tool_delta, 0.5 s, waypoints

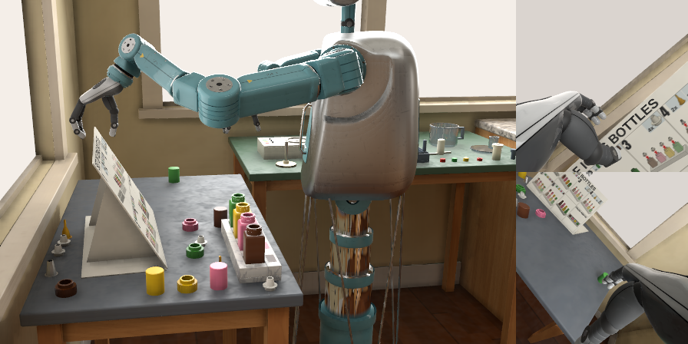R -51 406 2041, 0 100 0, -95 0 -33, 96, tips 15 -12 123, 21 106 124, 4 106 125. L -394 297 1445, 0 100 0, 97 0 24, 56, tips 15 -11 124, 21 -82 126, 4 -82 125. Base. Camera 588, 0 26 96, 100 -1 0

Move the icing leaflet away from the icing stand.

R500500500 L500497528500500499493t500497500i500502500m500502500 B500500500
